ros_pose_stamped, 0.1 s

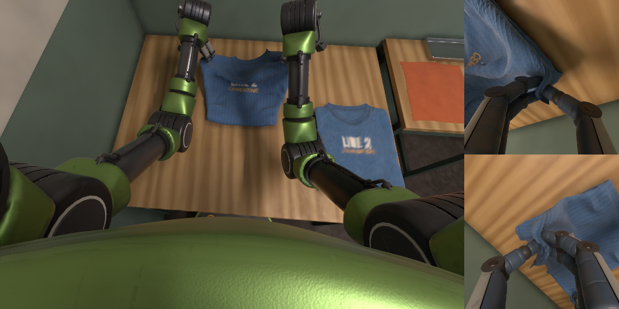R 657 -153 178, 14 0 -99, -85 51 -12, 0, tips 0 -7 142, 12 7 144, -12 9 144. L 732 152 95, 11 -21 -97, 67 74 -9, 0, tips 0 8 142, 12 -7 144, -12 -7 144. Base. Camera 90 4 739, 34 3 -94, 7 -100 0
right_pose: {position: {x: 0.6572, y: -0.1532, z: 0.1776}, orientation: {x: -0.494, y: 0.867, z: -0.036, w: 0.060}}
right_gripper: {position: 0.0000}
right_thumb: {thumb_x: 0.0000, thumb_y: -0.0072, thumb_z: 0.1417}
right_index: {index_x: 0.0115, index_y: 0.0075, index_z: 0.1441}
right_middle: {middle_x: -0.0115, middle_y: 0.0087, middle_z: 0.1443}
left_pose: {position: {x: 0.7322, y: 0.1524, z: 0.0949}, orientation: {x: 0.351, y: 0.929, z: -0.079, w: 0.088}}
left_gripper: {position: 0.0000}
left_thumb: {thumb_x: 0.0000, thumb_y: 0.0079, thumb_z: 0.1424}
left_index: {index_x: 0.0115, index_y: -0.0073, index_z: 0.1444}
left_middle: {middle_x: -0.0115, middle_y: -0.0069, middle_z: 0.1441}
base: {forward: 0.0000, left: 0.0000, turn_left: 0.000}

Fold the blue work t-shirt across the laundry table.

right_pose: {position: {x: 0.6570, y: -0.1533, z: 0.1778}, orientation: {x: -0.494, y: 0.867, z: -0.036, w: 0.060}}
right_thumb: {thumb_x: 0.0000, thumb_y: 0.0099, thumb_z: 0.1324}
right_index: {index_x: 0.0115, index_y: -0.0060, index_z: 0.1379}
right_middle: {middle_x: -0.0115, middle_y: -0.0056, middle_z: 0.1380}
left_pose: {position: {x: 0.7216, y: 0.1567, z: 0.1137}, orientation: {x: 0.384, y: 0.918, z: -0.055, w: 0.083}}
left_gripper: {position: 0.0005}
left_thumb: {thumb_x: 0.0000, thumb_y: -0.0101, thumb_z: 0.1321}
left_index: {index_x: 0.0115, index_y: 0.0075, index_z: 0.1376}
left_middle: {middle_x: -0.0115, middle_y: 0.0068, middle_z: 0.1377}
base: {forward: -0.0001, left: -0.0001, turn_left: 0.000}
